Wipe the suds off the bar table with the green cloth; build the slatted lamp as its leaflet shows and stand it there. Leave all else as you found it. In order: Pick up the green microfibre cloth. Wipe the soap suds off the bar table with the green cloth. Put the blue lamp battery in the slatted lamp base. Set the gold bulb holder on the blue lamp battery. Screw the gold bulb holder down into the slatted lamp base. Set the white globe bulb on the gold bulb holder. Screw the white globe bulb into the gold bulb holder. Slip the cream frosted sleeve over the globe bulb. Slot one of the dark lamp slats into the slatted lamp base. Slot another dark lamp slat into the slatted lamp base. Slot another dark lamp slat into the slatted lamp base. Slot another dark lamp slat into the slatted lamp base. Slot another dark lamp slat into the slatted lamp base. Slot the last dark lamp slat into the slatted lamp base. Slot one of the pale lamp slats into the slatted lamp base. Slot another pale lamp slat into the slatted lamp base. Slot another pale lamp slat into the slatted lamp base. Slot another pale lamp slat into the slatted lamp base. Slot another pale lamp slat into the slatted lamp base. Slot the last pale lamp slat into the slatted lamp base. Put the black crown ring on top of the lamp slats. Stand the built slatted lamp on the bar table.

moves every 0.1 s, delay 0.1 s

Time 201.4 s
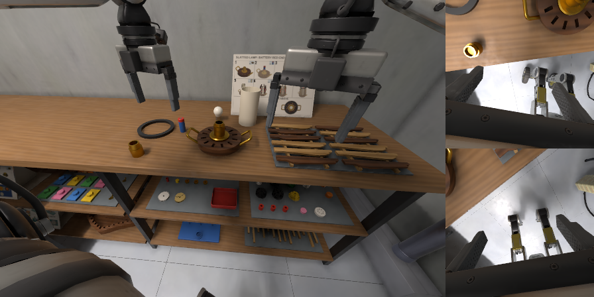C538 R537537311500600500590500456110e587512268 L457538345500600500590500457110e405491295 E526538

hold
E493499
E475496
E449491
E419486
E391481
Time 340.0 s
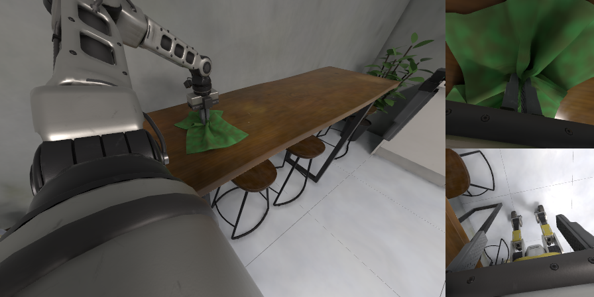C542 R573535284500600500558500419110e596510223 L481586386500600500583500555007e443496336 E555542

B564499496
L501506500 B566500496
B565500496
B562500496
B557500497
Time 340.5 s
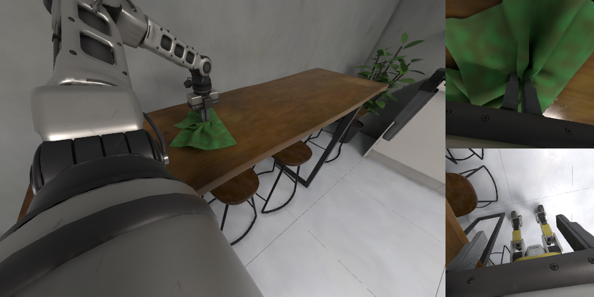C542 R573535284500600500558500419110e595510223 L481586386500600500583500555007e443496336 E555542

B550500497
B541500497
B531500498
B521500499
B510500500
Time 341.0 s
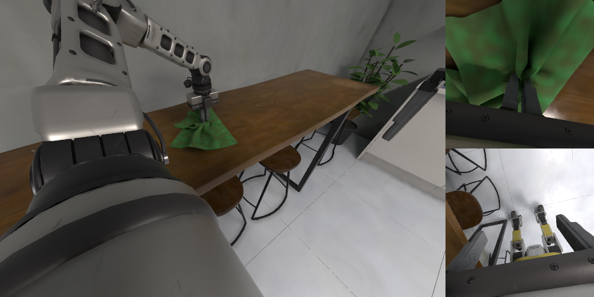C542 R573535284500600500558500419110e596510223 L480586386500600500583500556007e443496336 E555542

hold
hold
hold
hold
L500501500500500500500
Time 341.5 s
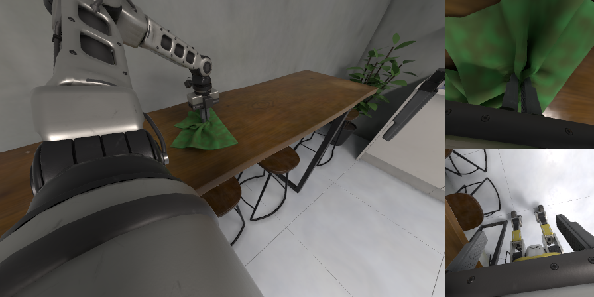C542 R573535284500600500558500419110e595510223 L481586386501600501583499555007e443496336 E555542

L498502492500499500500
L495505480
L493505471499498501500
L492505470498498501500
L492505473
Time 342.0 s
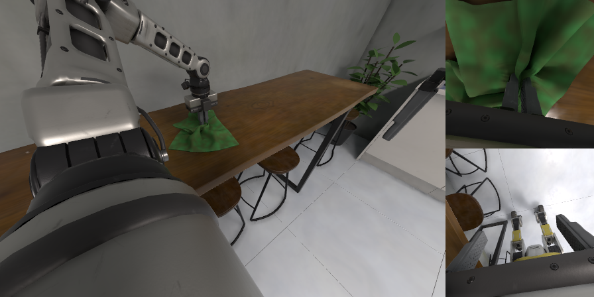C542 R573535284500600500558500419110e595510223 L479586378500600502582499558007e440491331 E555542

L492506476
L492506477
L493506477
L493506477
L492506477
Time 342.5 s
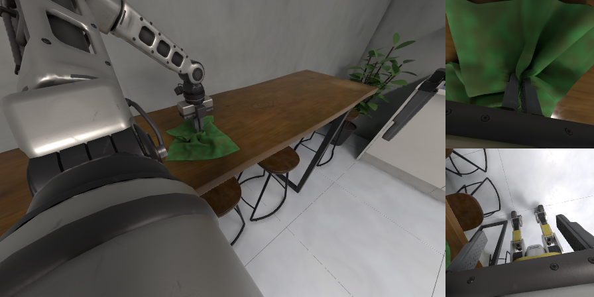C542 R573535284500600500558500419110e595510223 L476586368500600502582499558007e438486326 E555542

L491506476
L490506476
L488506475
L488506475
L488505475
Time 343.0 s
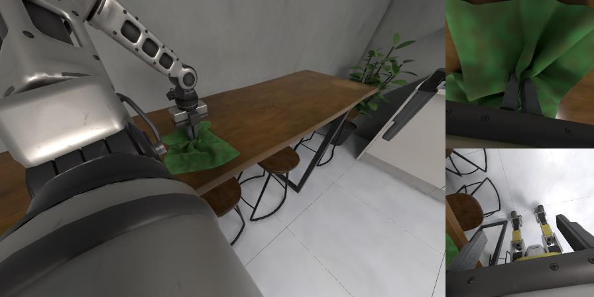C542 R573535284500600500558500419110e595510223 L472586357500600502582499558007e435481319 E555542

L489505476
L493505491
L498505510
L502505523
L504505527
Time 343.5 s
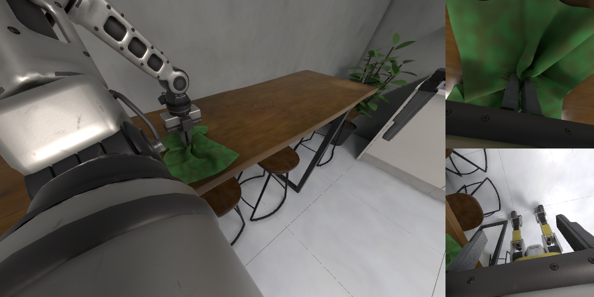C542 R573535284500600500558500419110e595510223 L468586352500600501581500558007e433479316 E555542

L504505526
L504505526
L503505527500500500500
L503505527
L504505527
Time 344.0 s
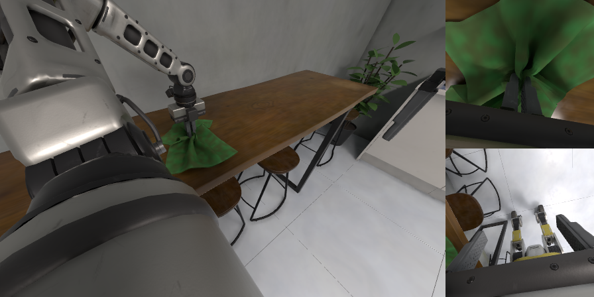C542 R573535284500600500558500419110e595510223 L470586367500600500581500558007e434487324 E555542

L504505526
L498505525501500500500
L491505525502500501500
L486505525502500502500
L485505524502500502500
